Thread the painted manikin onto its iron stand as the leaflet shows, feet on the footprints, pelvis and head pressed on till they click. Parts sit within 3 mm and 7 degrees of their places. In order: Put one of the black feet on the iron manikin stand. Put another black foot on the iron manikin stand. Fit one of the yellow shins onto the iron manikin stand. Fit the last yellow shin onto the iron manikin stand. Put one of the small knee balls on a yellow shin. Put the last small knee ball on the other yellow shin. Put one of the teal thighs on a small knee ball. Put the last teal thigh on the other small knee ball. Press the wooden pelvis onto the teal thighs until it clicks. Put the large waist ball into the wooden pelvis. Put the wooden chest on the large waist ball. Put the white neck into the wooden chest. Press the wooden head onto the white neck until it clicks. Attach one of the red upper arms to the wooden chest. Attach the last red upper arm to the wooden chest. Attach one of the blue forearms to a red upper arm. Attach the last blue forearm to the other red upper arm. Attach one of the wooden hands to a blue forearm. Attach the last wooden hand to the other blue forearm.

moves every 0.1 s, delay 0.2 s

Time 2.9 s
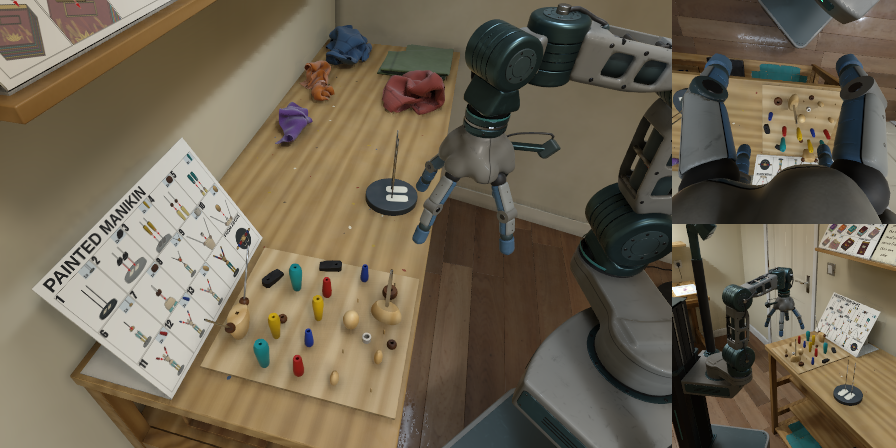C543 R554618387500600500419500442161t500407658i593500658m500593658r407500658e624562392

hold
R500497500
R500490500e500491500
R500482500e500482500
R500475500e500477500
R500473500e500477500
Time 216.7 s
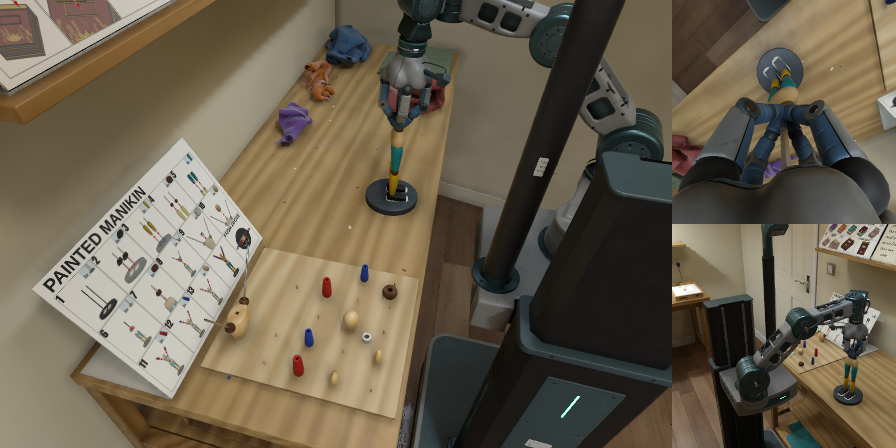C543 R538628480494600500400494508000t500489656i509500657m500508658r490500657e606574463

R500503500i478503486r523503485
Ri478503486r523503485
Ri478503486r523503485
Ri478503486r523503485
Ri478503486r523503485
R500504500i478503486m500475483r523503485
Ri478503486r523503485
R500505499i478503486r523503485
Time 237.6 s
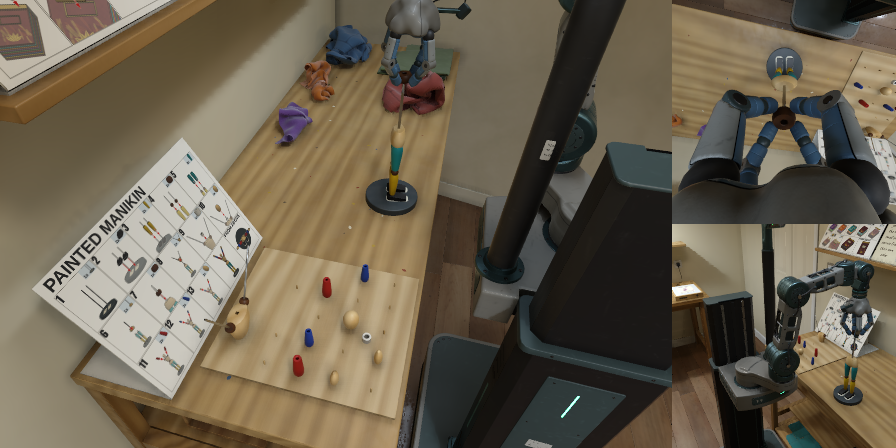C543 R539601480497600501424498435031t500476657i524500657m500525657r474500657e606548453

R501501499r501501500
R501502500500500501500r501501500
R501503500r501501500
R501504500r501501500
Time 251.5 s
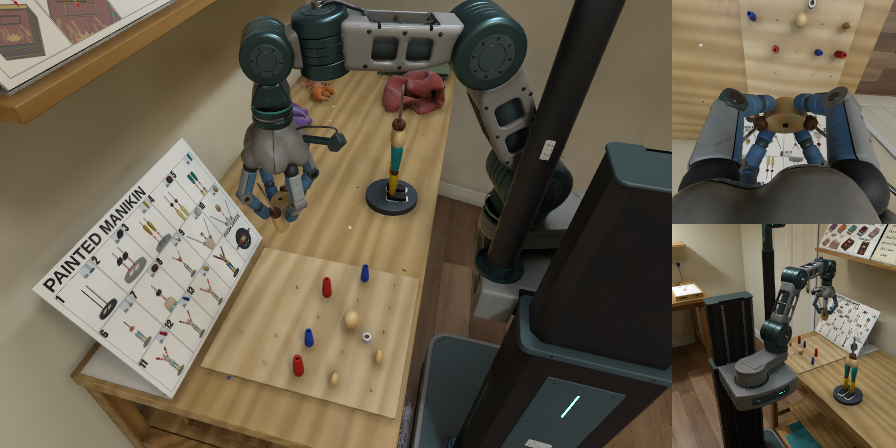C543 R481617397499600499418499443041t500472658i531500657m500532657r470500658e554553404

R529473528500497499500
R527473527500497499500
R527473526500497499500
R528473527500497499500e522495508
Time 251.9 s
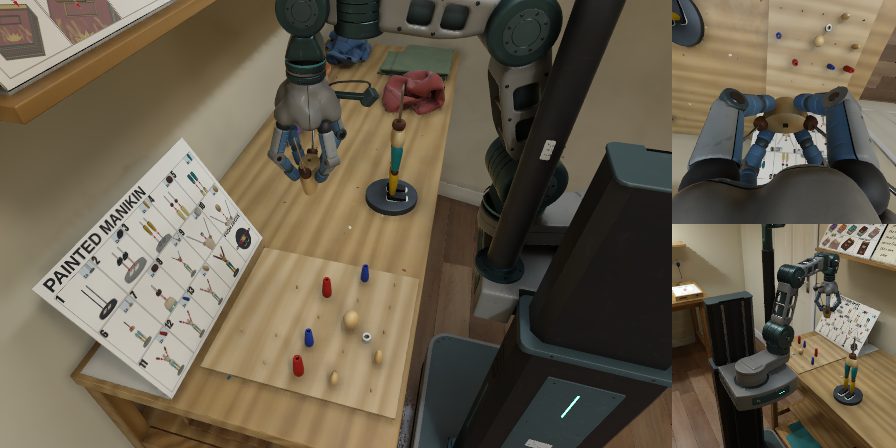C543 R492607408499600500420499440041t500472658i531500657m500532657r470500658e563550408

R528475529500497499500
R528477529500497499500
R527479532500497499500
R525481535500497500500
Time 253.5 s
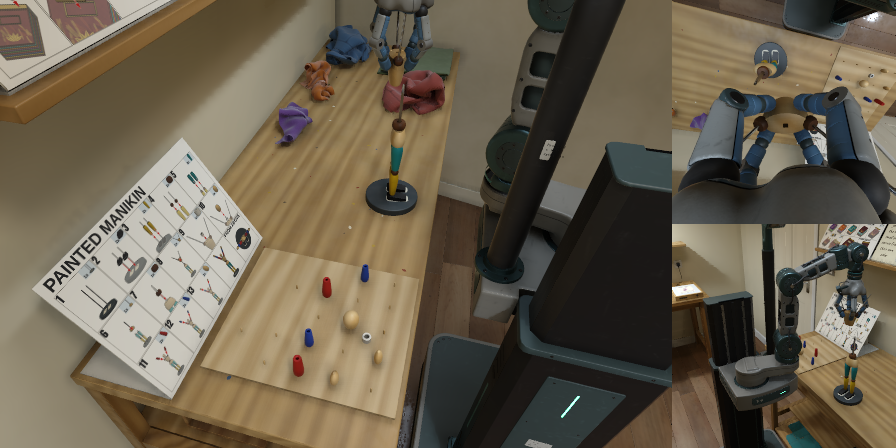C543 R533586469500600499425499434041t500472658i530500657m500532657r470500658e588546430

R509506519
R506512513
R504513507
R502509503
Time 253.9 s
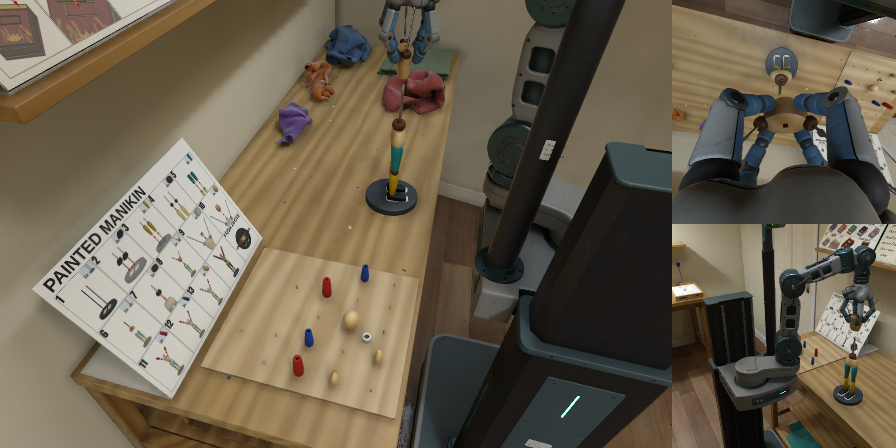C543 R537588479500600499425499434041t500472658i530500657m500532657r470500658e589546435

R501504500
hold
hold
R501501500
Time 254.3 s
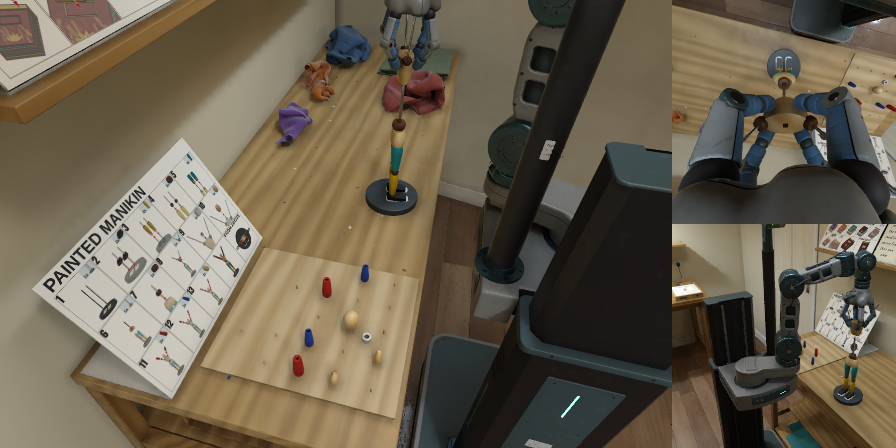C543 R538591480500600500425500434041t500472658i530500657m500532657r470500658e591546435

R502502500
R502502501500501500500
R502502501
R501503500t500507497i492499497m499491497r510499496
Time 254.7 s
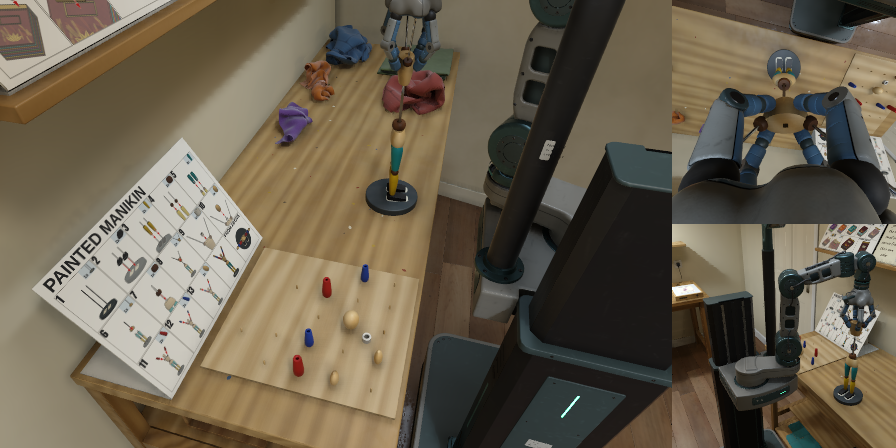C543 R539592480500600500425500434041t500472658i530500657m500532657r470500658e591546434

R500504500i492499497m499491497r510499496
R499505500i491499497m499491497r510499496
R499506500i492499497m499491497r510499497e498500496
R500505500i492499497m499491497r510499497
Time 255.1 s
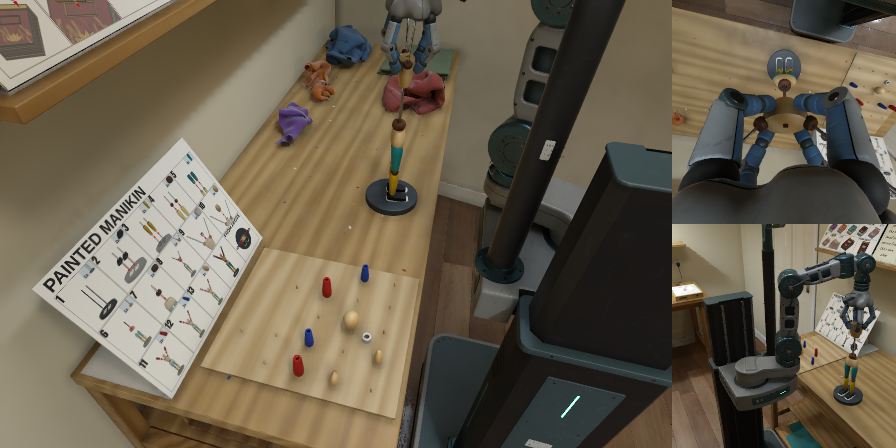C543 R539594480500600500424500435041t500472657i530500657m500532657r470500658e591546434

R500503499i492499497m499491497r510499497
Ri492499497m499491497r510499496
Ri492499497m499491497r511499496
R500500500i492499497m499491497r511499496
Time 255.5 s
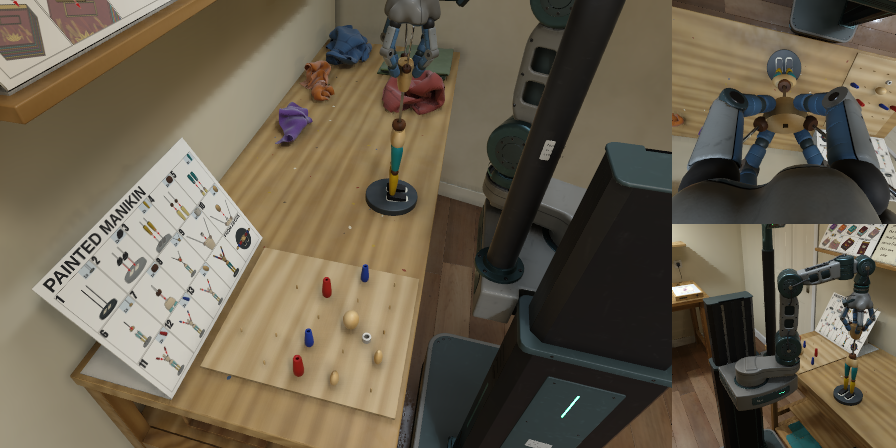C543 R539596480500600500424500435041t500472657i530500657m500532657r470500658e591546433

Ri492499497m499491497r510499496
Ri492499497m499491497r510499496
R501501500i492499497m499491497r510499496
R501503500i492499497m499491497r510499497
R501505500i492499497m499491497r510499497
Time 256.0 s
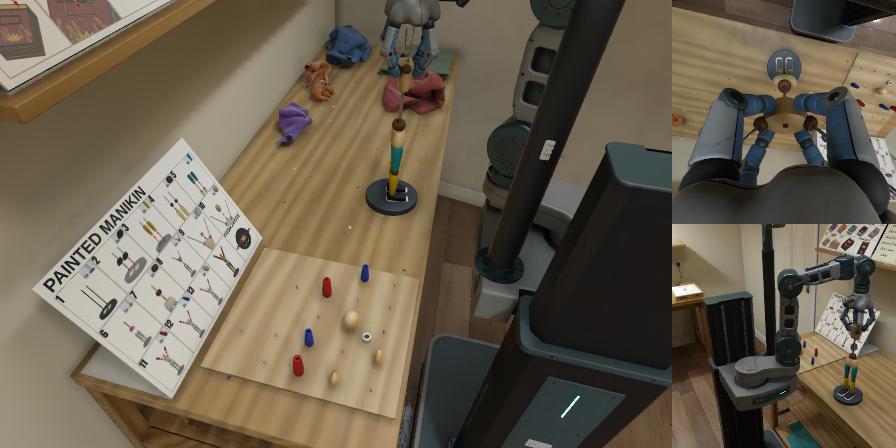C543 R539596480500600500424500435041t500472657i530500657m500532657r470500658e591546433

R501506499i492499497m499491497r510499497
R501507499i492499497m499491497r511499496
R501506500i492499497m499491497r511499496
R501505500i492499497m499491497r511499496
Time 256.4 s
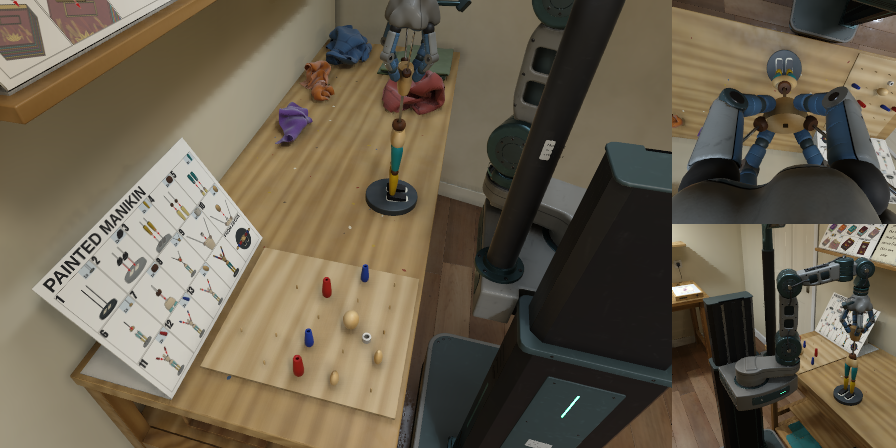C543 R539598480500600500424500435041t500472657i530500657m500532657r470500658e592546433

R501505500i492499497m499491497r510499496
R501507499i492499497m499491497r510499496
R501508499i492499497m499491497r510499496
R500510499i492499497m499491497r510499497
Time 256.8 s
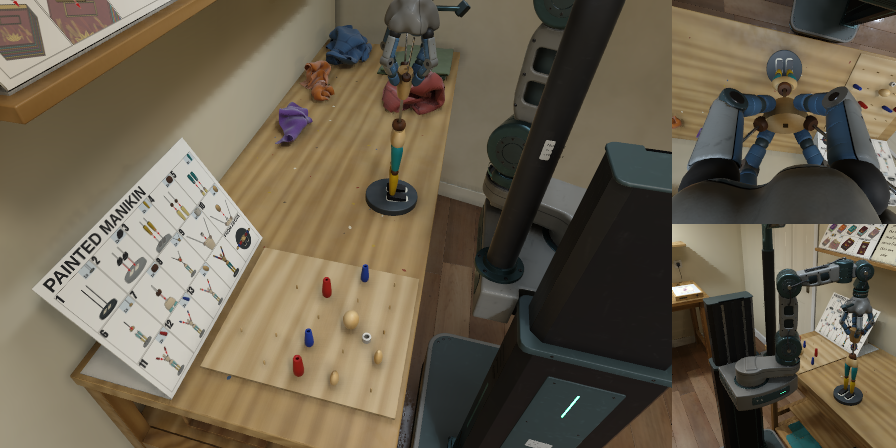C543 R539601480500600500424500435041t500472657i530500657m500532657r470500658e592546432

R499511500i492499497m499491497r510499497
R500511500i492499497m499491497r510499497
R500511500i492499497m499491497r511499496
R500511500i492499497m499491497r511499496
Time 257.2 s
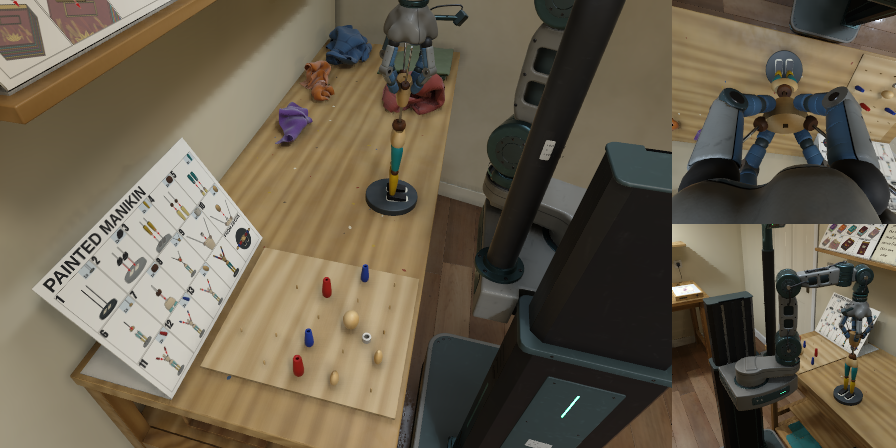C543 R539605480500600500424500435041t500472657i530500657m500532657r470500658e592546432

R500511500i492499497m499491497r511499496
R501511500i492499497m499491497r510499496
R501510500i492499497m499491497r510499496
R501508500i492499497m499491497r510499496
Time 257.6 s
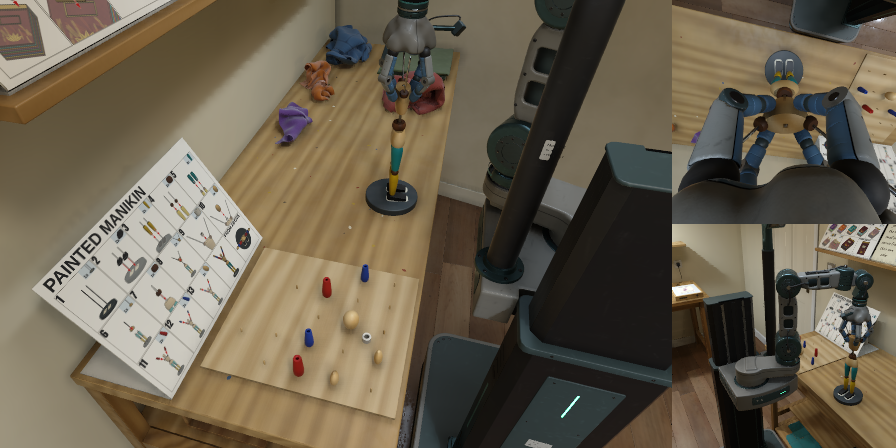C543 R539610480500600500424500435041t500472657i530500657m500532657r470500658e592546432

R501507500i492499497m499491497r510499497
R501506500i492499497m499491497r510499497
R501505500i492499497m499491497r510499497
R500504500i492499497m499491497r511499496
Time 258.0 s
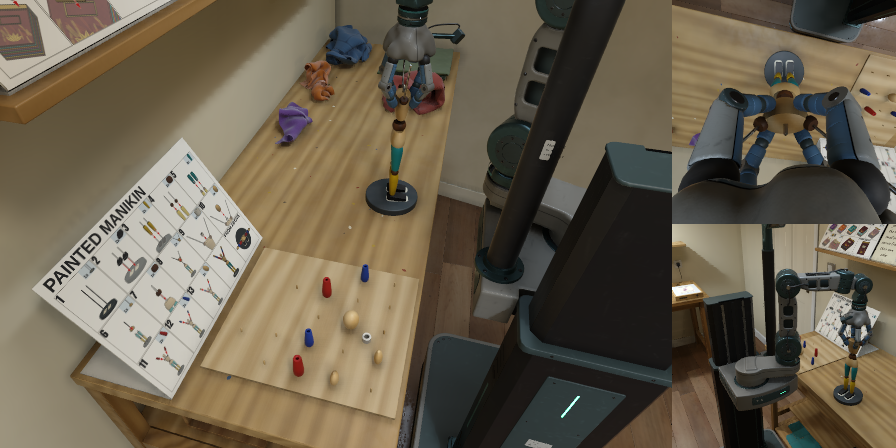C543 R539614480500600500424500435041t500472657i530500657m500532657r470500658e593546432

R500503500i492499497m499491497r511499496
Ri492499497m499491497r510499496
Ri492499497m499491497r510499496
Rt500506498i492499497m499491497r510499496
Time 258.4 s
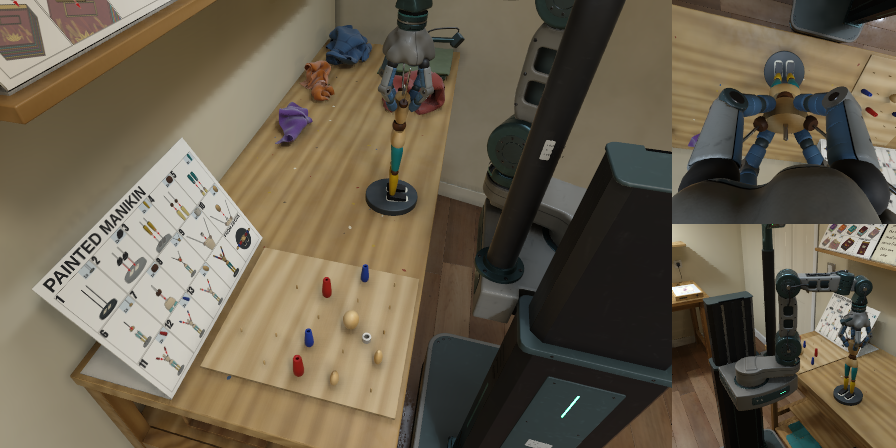C543 R539615480500600500424500435041t500472657i530500657m500532657r470500658e593546432

Ri492499497m499491497r510499497
Rt500505499i494499498m499493498r508499498
Rt500502499i498500499m500498499r503500499
Rt500499500i501500500m500501500r499500500
Rt500497500i503500500m500503500r497500500
Rt500495500i505500500m500505500r495500500
Rt500488499i511500500m500511500r490500499
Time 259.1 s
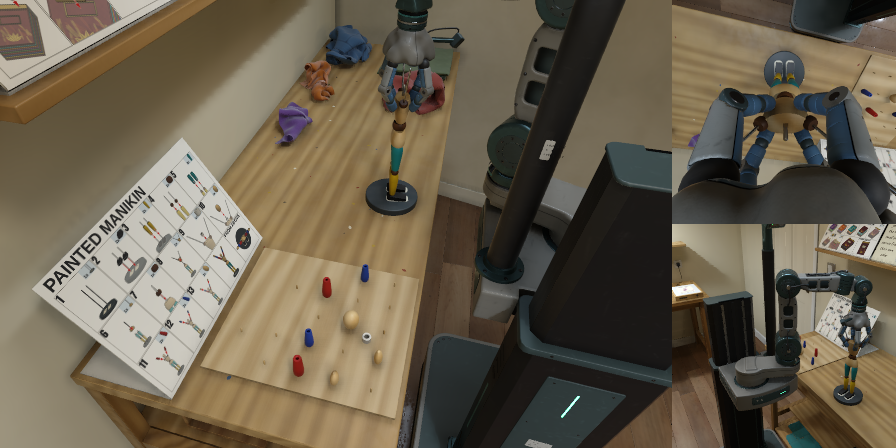C543 R539615480500600500424500435043t500471658i531500657m500533658r469500658e593546432

Ri508500500m500508500
Rt500493500i505500500m500504500r495500499
Rt500499500
Rm500499500
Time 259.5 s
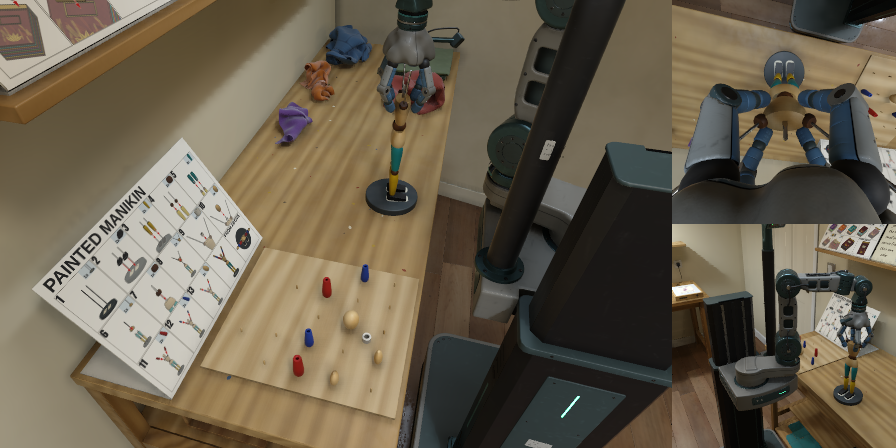C543 R539615480500600500424500435063t500460657i540500657m500542658r460500657e593546432

Rm500499500
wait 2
R500497500
R499493500i499500500m500498500
R499486500t500503499i494500499m500493498r505500499
R499480499t500499500i500500501m500499500r499500500
R499475500500499500500t500503500i495500499m500495499r505500499
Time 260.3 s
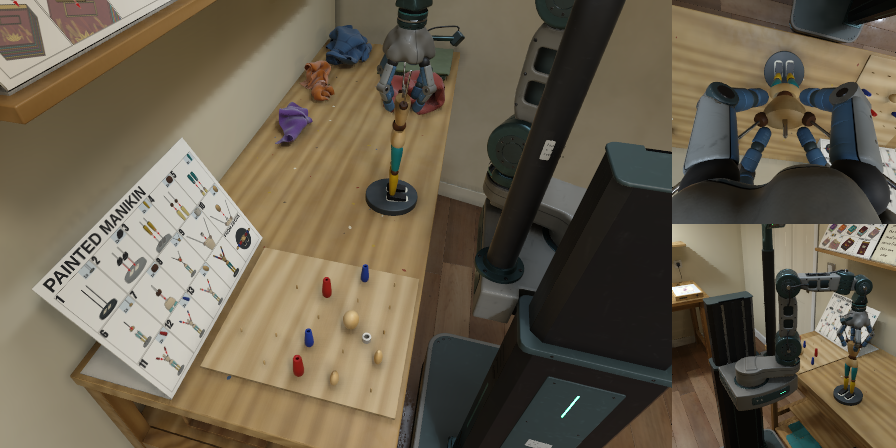C543 R539613480500600500424500435062t500460657i540500657m500540658r460500657e593546432

R499472499t500498501i501500501m500501501r499500501
R500474496t500503499i495500498m500495499r504500499
R500480490t500499500i501500500m500501500r499500500
R499488483t500504499i495500499m500495499r504500499e501500489
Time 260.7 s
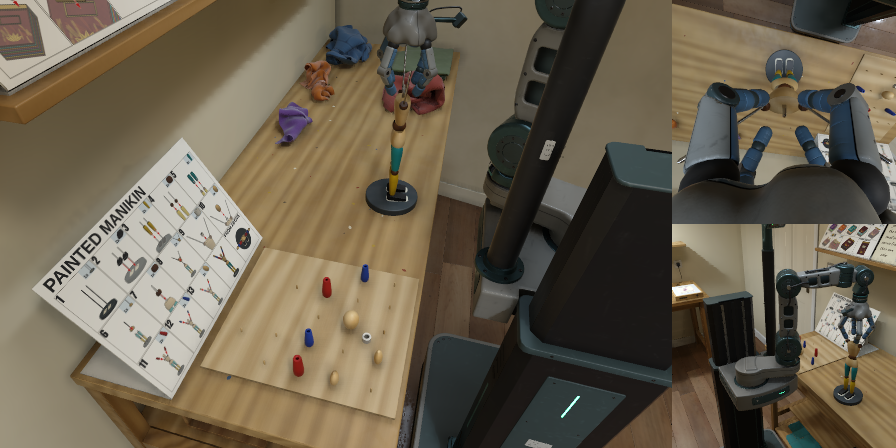C543 R538602480500600500425500434057t500461657i537500657m500537657r462500657e593546432

R499495476t500501501i501500501m500502501r500500501
R499500468t500502500i497500500m500496500r503500500
R499501463t500501501i501500501m500502501r500500501
R498502459t500502499i496500499m500496499r504500499
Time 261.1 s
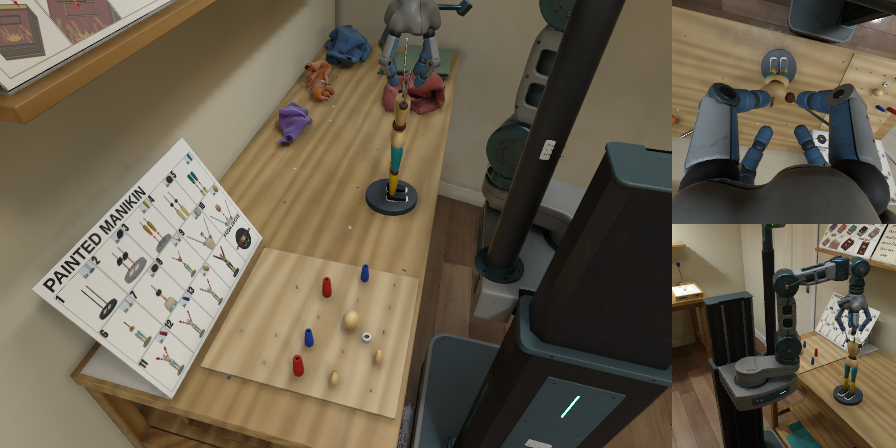C543 R538598472500600500425500434053t500463657i535500657m500535657r464500657e595546427

R496502457t500499500i501500500m500501500r499500500
R496501459t500503499i495500499m500495499r504500499
R497500463t500499501i501500501m500501501r499500501
R498500469t500503500i496500499m500496499r504500499e505502486
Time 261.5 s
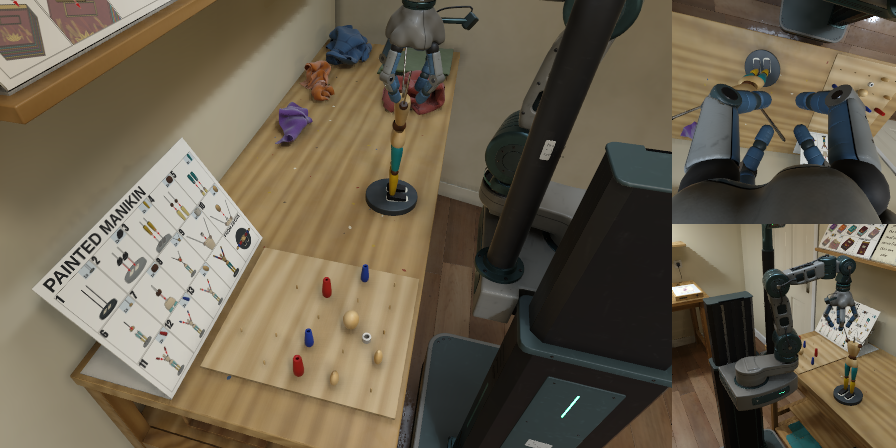C543 R537599456500600500425500434050t500464657i534500657m500533657r466500657e599547420

R499501475t500499501i502500501m500502501r498500501
R500500482t500501500m500502500r499500500
R500500489r498500501
R500500495
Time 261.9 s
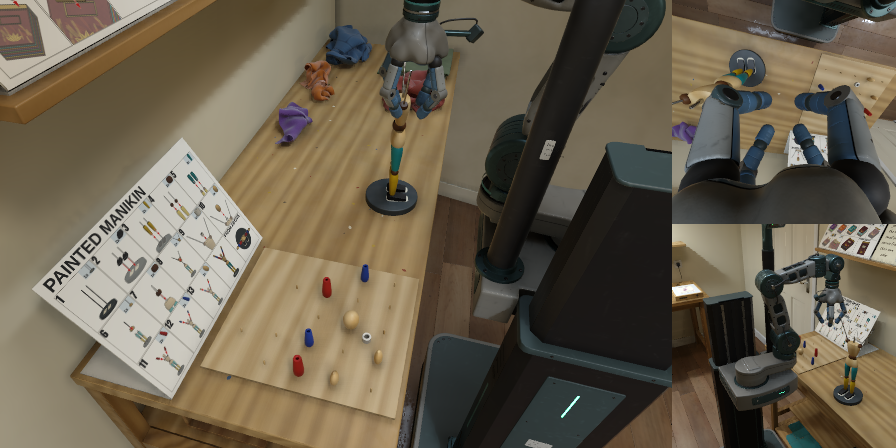C543 R536599443500600500425500434047t500466657i532500657m500532657r467500656e602548414

hold
hold
hold
B497500500
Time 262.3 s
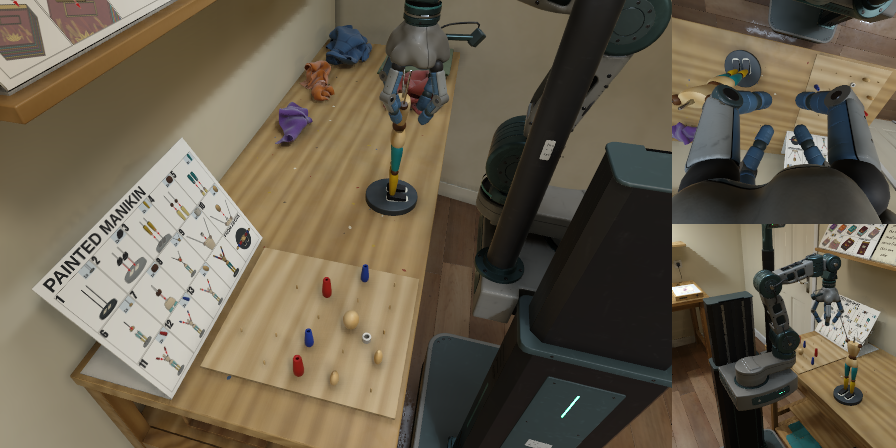C543 R536600440500600500425500434050t500465657i534500658m500534657r465500657e602548414

B487500500
B474500500
B462500502
B452500502
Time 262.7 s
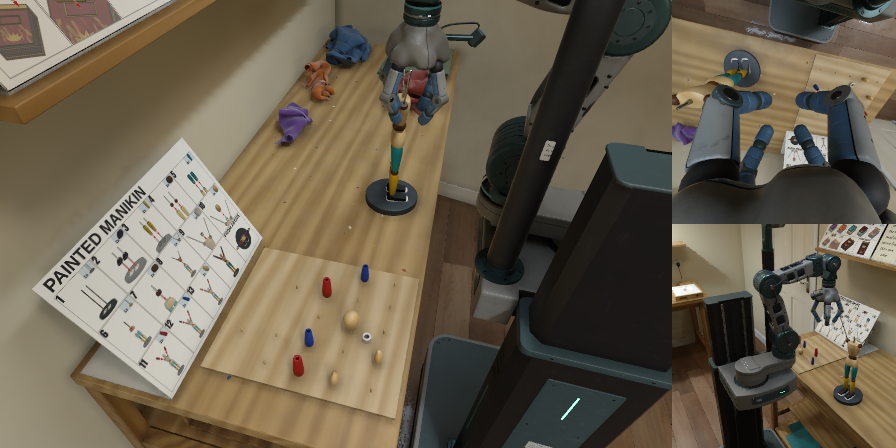C543 R536600439500600500425500434050t500465657i534500658m500534657r465500657e602548411

B444500502
B440500501
B440500501
B443500500
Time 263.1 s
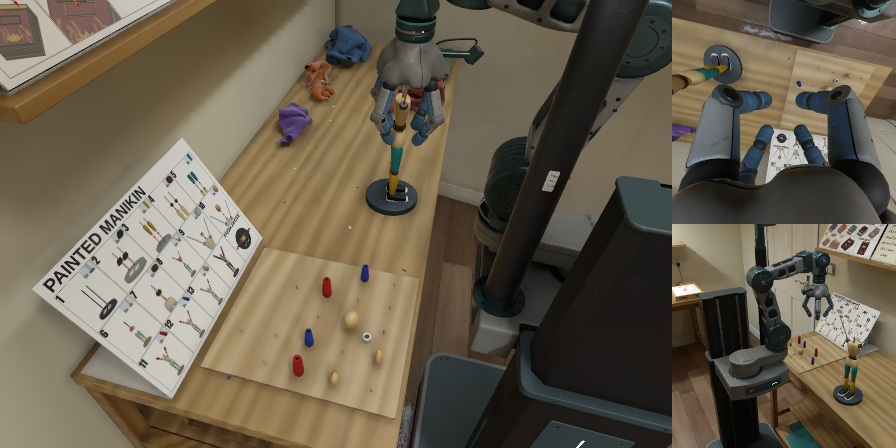C543 R530599418500600500425500434050t500465657i534500658m500534657r465500657e596548392

B449500500
B458500500
B469500500
B483500500
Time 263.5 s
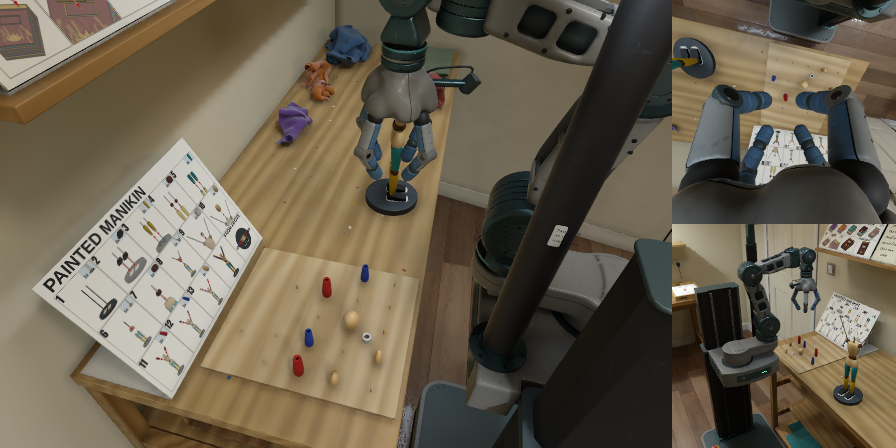C543 R524599394500600500425500434050t500465657i534500658m500534657r465500657e589548368

hold
hold
hold
hold
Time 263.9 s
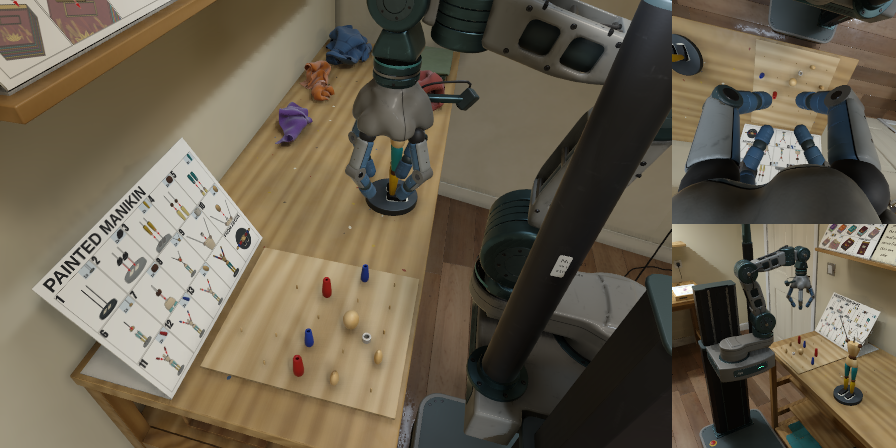C543 R521599386500600500425500434050t500465657i534500658m500534657r465500657e587548359

hold
hold
R500503499500501500500r501500500 B500500500
R499506498500503500500i499500500
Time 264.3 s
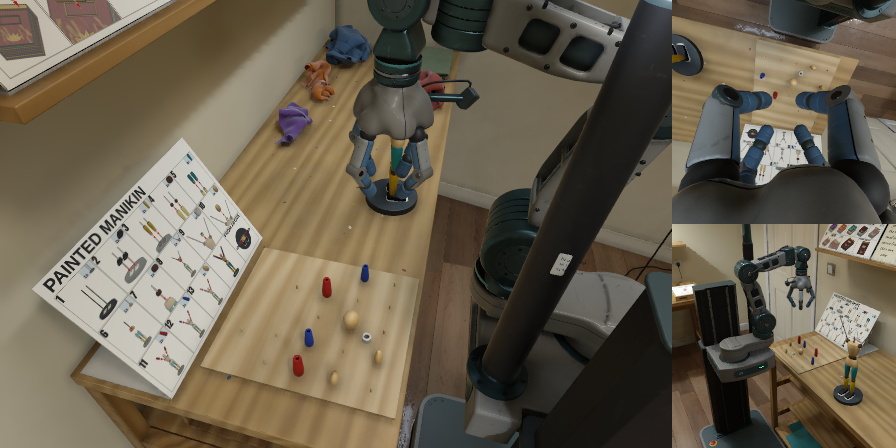C543 R521599386500600500425500434050t500465657i534500658m500534657r465500657e587548360

R499510496500506500500t500503499i494500498m500495499r506500498
R499514495500508500500t500503500i498500500m500497500r503500500
R499518493500510500500t500503500i495500499m500496499r504500499
R498523491500513500500t500503501i499500501m500498501r502500501
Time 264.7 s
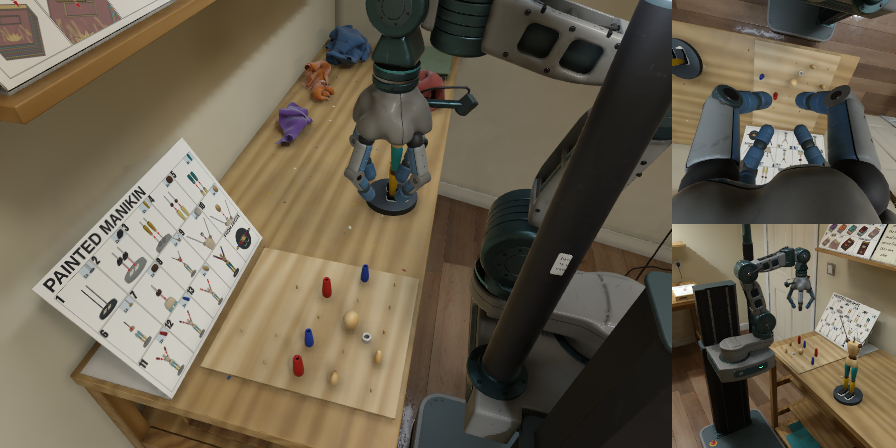C543 R521602385500600500422500437049t500466657i533500657m500534657r466500657e587548359

R497527489500515500500t500501500i497500500m500497500r502500500
R496530488500517500500t500505499i492500498m500492498r508500498
R496531487500518501500t500502500i499500500m500499500r501500500
R497532488500518501500t500505499i495500498m500495498r505500498
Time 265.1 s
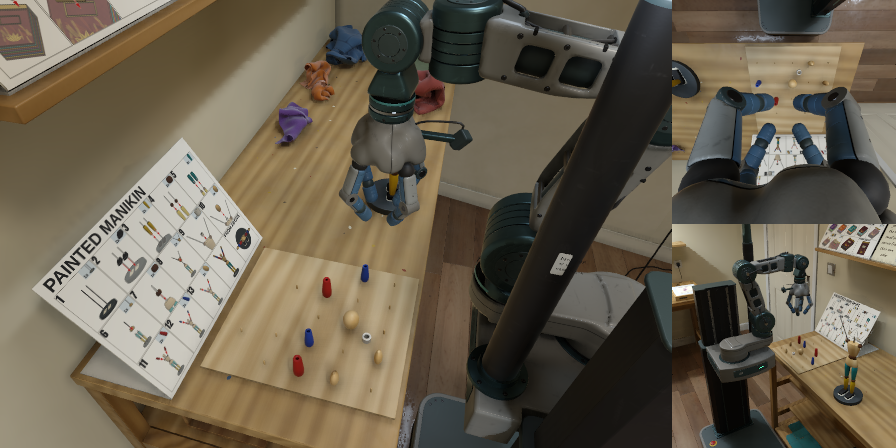C543 R520612381500600500412500453042t500470657i530500657m500530657r470500657e587548356

R497532489500517500500t500499500i502500501m500502501r498500501
R498532490500517500500t500502499i496500499m500496499r504500499
R498530490500517501500t500503501i499500502m500499502r501500502
R499526491500515501500t500503501i498500501m500498501r502500501
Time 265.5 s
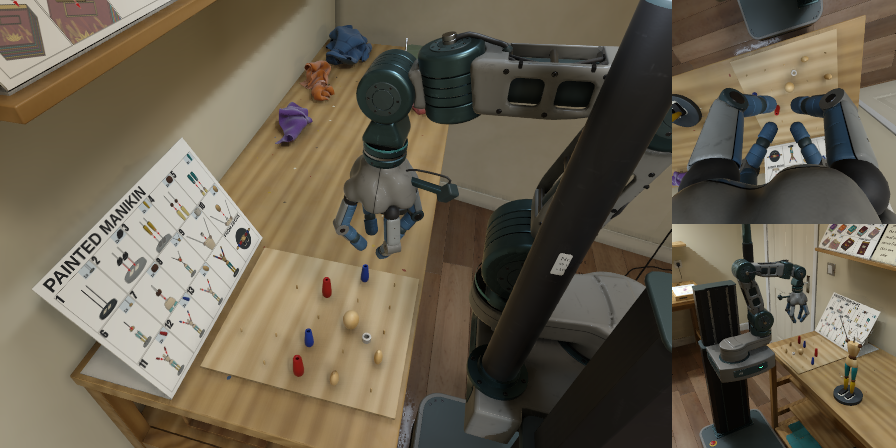C543 R518625376500600500403500477033t500473657i525500656m500526656r474500656e586548354

R500516494500509500500t500502501r501500501e498499506
Rt500503499i495500498m500495498r505500498e504500517
Rt500501500i499500500m500501500r499500500e507501522
Ri501500500m500500501r500500501e506500523
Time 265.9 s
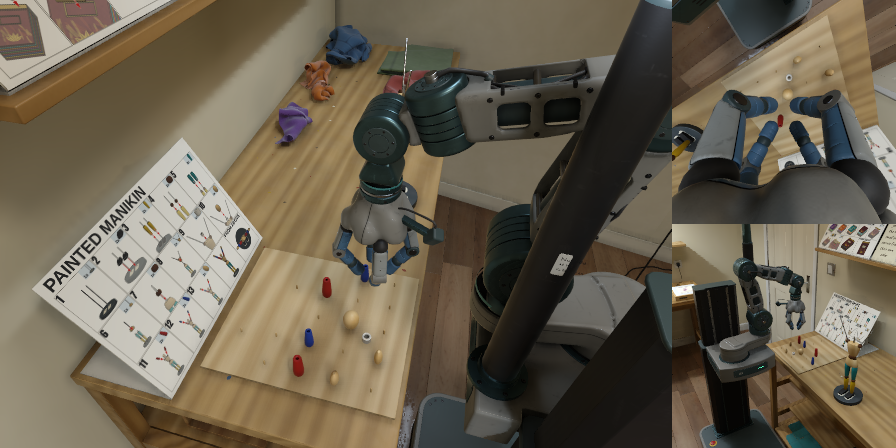C543 R518636372501600500400501498030t500476657i524500657m500524657r476500657e584547356

Ri502500501e505500523
Rr500500501e503499523
Re502499523
Re502498523
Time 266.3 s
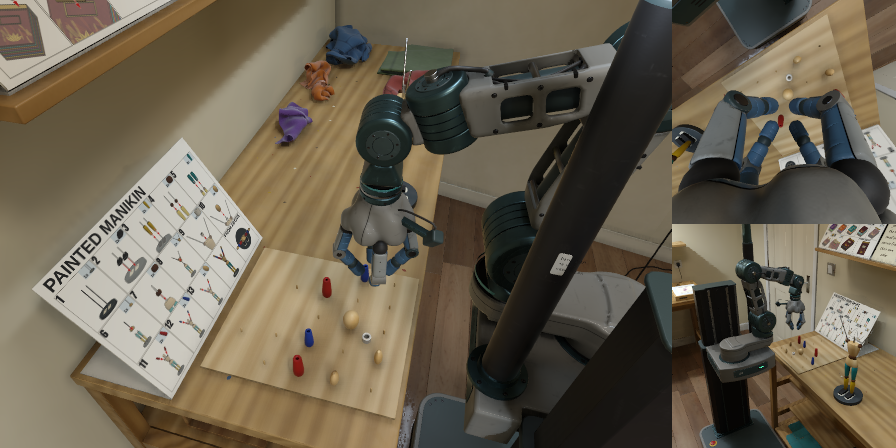C543 R518636372500600500400500498029t500477657i523500657m500524657r476500657e585547363

Re501499522
Re500498520
Re499498519
Re499498518
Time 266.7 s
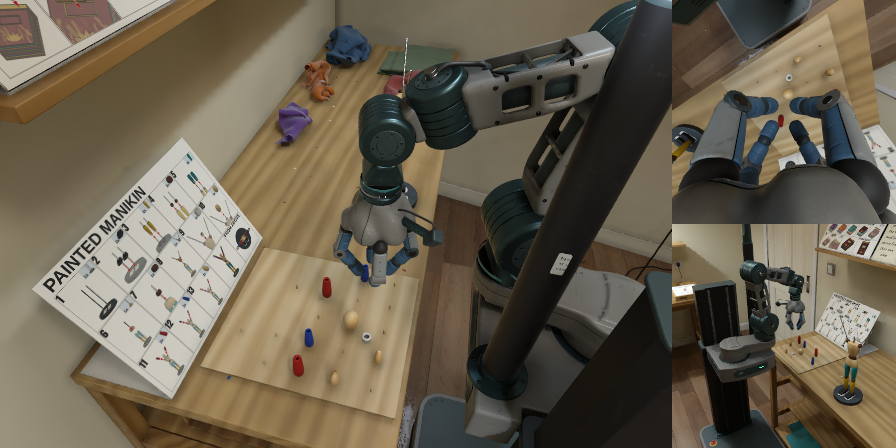C543 R518636373500600500400500498029t500476657i524500657m500524658r476500658e586547372

Re499499517
Re498499516
Re498499514
Re498499513
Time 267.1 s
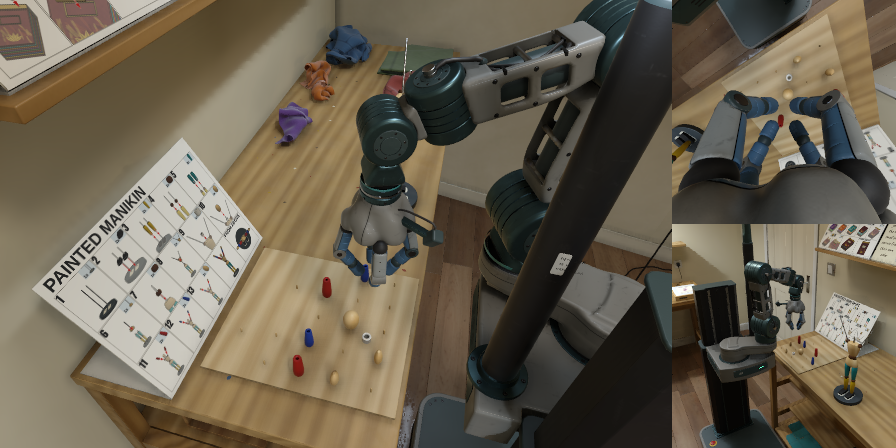C543 R518636373500600500400500498029t500476657i524500657m500524658r476500658e585546382

hold
R500507498500503500500t500501500i499500500m500499500r501500500e496500507
R498519495500507500500
R498532494499508500500
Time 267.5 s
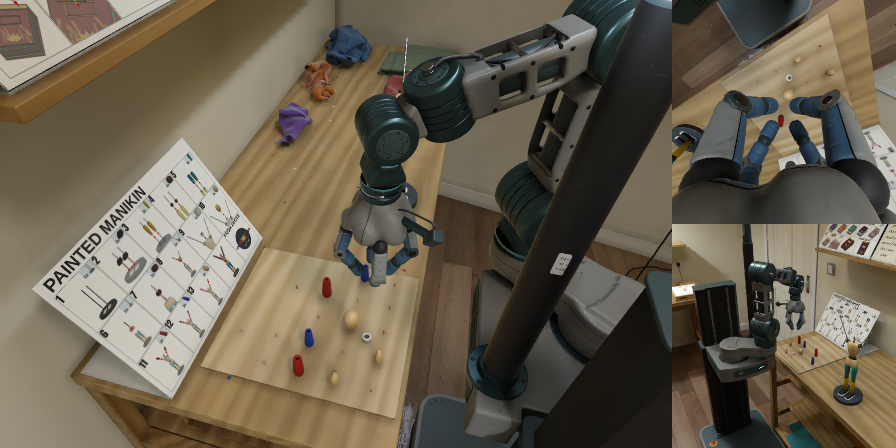C543 R518636373500600500400500498029t500476657i524500657m500524658r476500658e584546385

R498539493
R499541495500501501500
R500538498
R500535500
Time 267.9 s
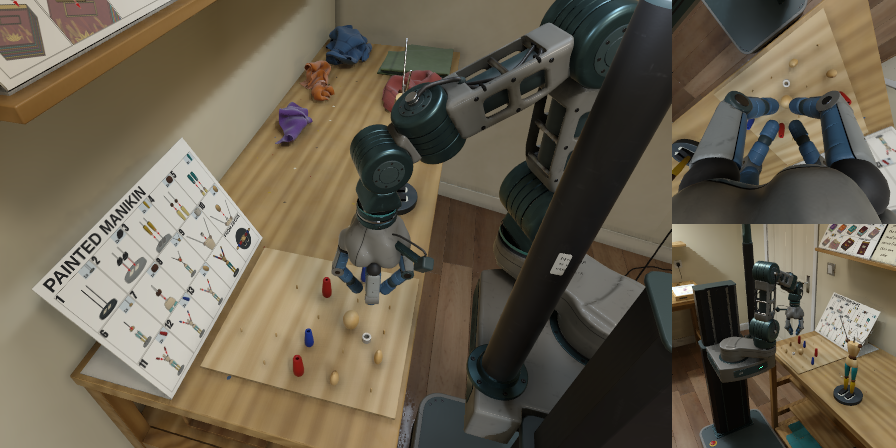C543 R517648370501600500400501506027t500477657i523500657m500523658r477500658e577547384

R500534500
R501531500
R501527499
R501520499
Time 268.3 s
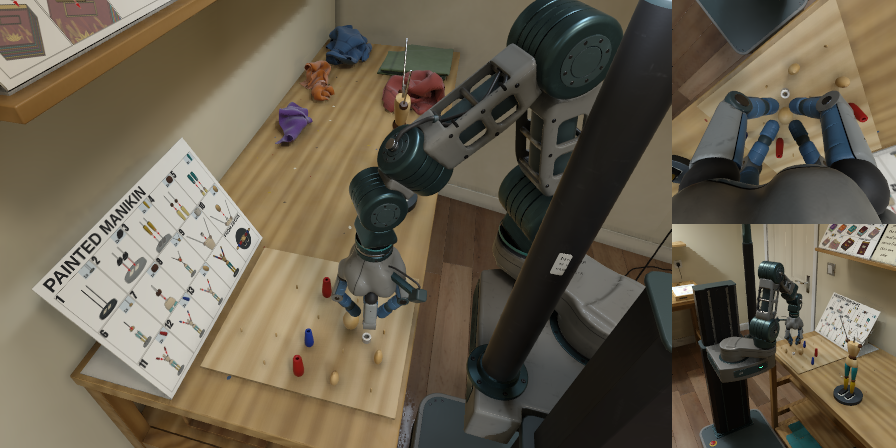C543 R517664370500600500400500506027t500477657i523500657m500523658r477500658e567549382

R501513498
R501507498
hold
hold
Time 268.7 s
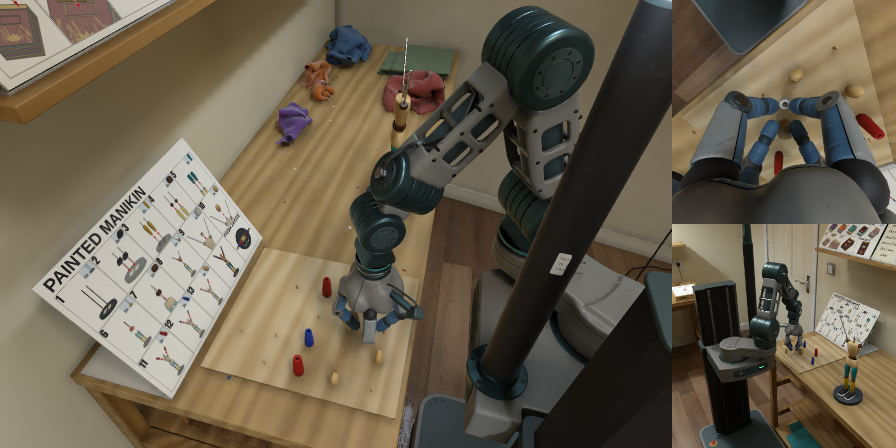C543 R517673369500600500400500506027t500477657i523500657m500523658r477500658e561551380

R500500500
hold
R500501500
R500504500
R500507500
R499508500
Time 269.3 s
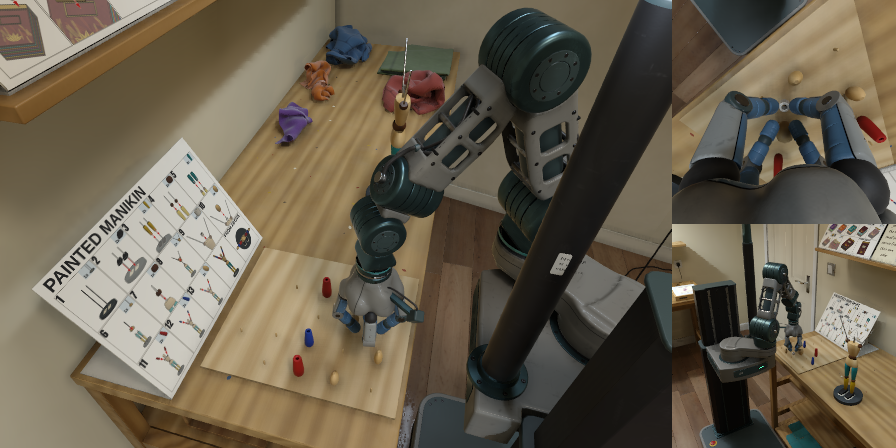C543 R517674369500600500400500506027t500477657i523500657m500523658r477500658e560552380

R499508500
R500509501
R500509501
R500508500
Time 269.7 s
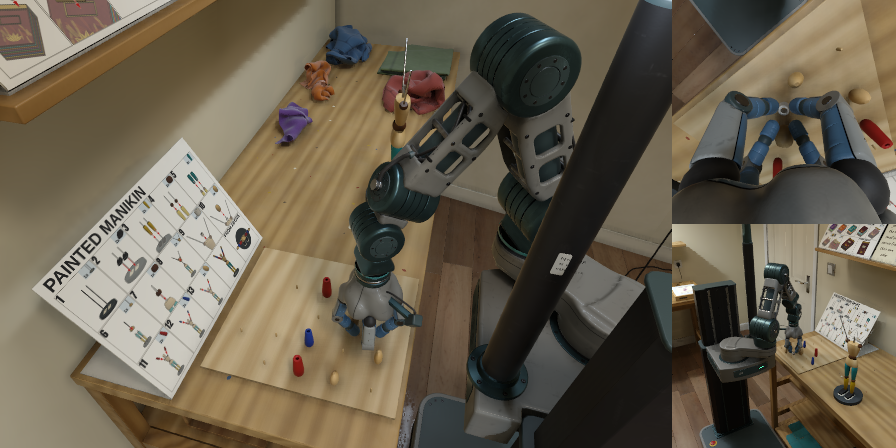C543 R517677369500600500400500506027t500477657i523500657m500523658r477500658e557553379

R499507500
R499505499
R500503500
R500503500
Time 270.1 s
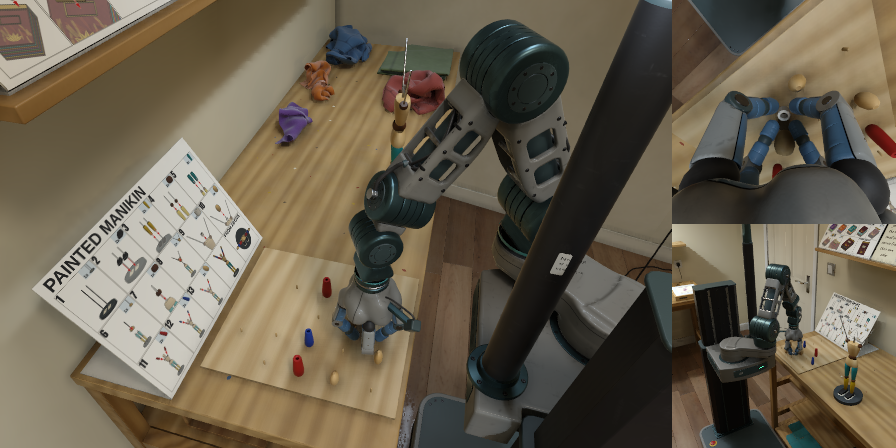C543 R517681369500600500400500506027t500477657i523500657m500523658r477500658e554555378

R500502501
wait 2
R501501500
Rt500505500i496500500m500495500r505500500
R501502500
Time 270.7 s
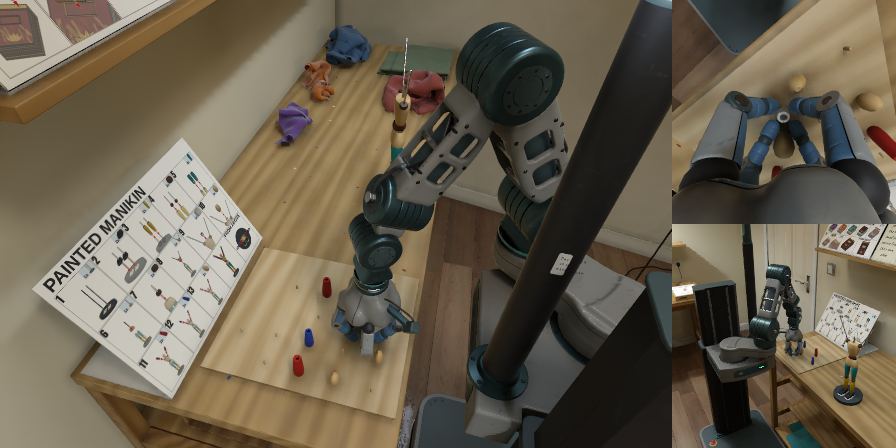C543 R517682369500600500400500506026t500477657i523500657m500523658r477500658e553555378

Rt500505500i495500500m500494500r505500500
Rt500505500i495500500m500494500r505500500
Rt500505500i495500500m500495500r505500500
Rt500500499i498500500m500499500r503500500
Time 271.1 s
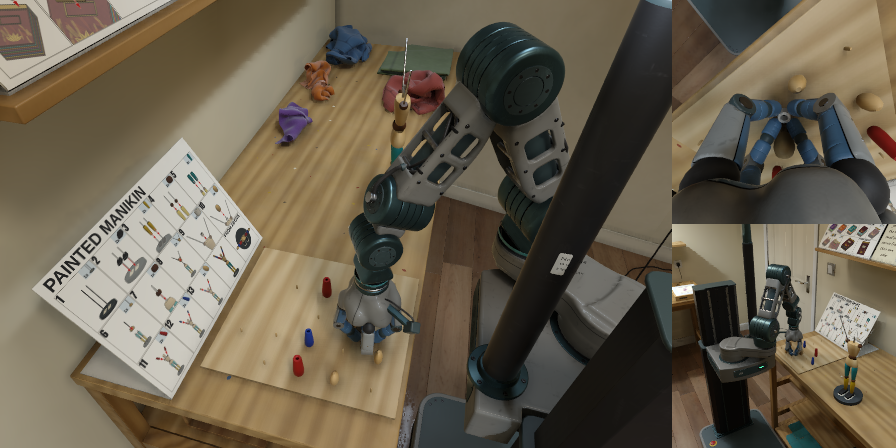C543 R517682369499600500400499506016t500483658i518500657m500518658r482500658e553555378

Rt500501499i499500499m500498499r502500499
R501502500
R501499500r501500499
R501495500
R500492500
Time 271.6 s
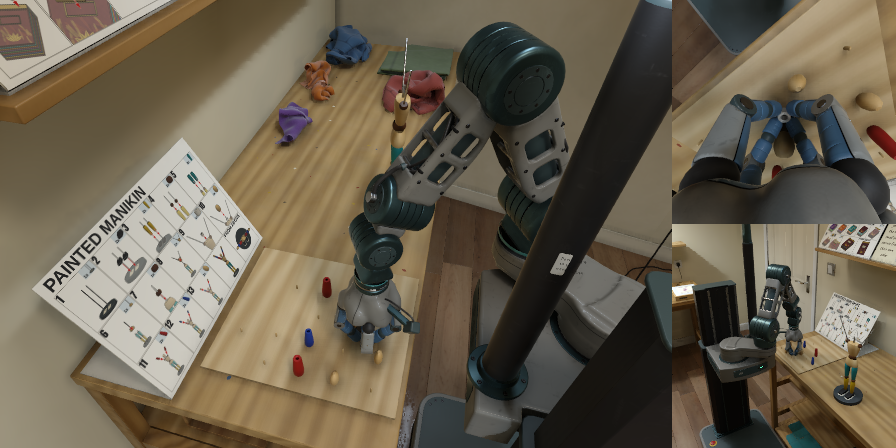C543 R517682369499600500400499506016t500483658i518500658m500517658r483500658e554555378

R500490500
R500486500
R500482501
R500478501
